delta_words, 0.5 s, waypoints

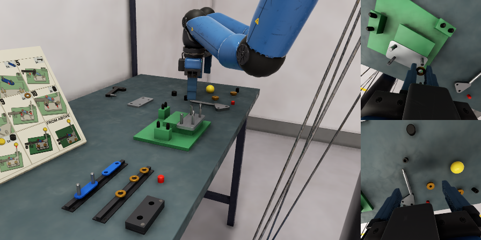R 104 258 1190, 0 100 0, 42 0 91, 94. L 45 265 887, -1 100 0, 9 0 100, 21. Base. Camera 379, 1 37 93, 100 -3 0

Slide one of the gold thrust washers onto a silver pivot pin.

R right 0 L right 1 away 4 close 3 B500500500
